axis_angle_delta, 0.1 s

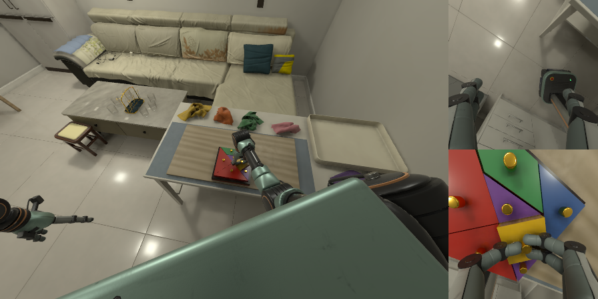R 489 -265 857, -4 -9 -100, 12 -99 8, 2, tips 0 -10 128, 12 8 130, -12 10 131. L 381 492 1029, 0 0 -100, 0 -100 0, 126, tips 0 75 145, 12 -74 147, -12 -74 147. Base. Head -20 56. Camera 120 -23 1634, 52 -19 -83, -34 -94 0

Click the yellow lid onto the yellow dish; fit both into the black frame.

right position: 0.0 0.0 -1.1; rotation: 0.84 -0.55 0.03 0.3; gripper: 0.0; thumb: 0.0 0.7 -0.5; index: 0.0 -0.5 -0.2; middle: 0.0 -0.8 -0.5
left position: 0.0 0.0 0.0; rotation: 0.66 -0.75 0.00 0.1
base: 0.0 0.0 0.0
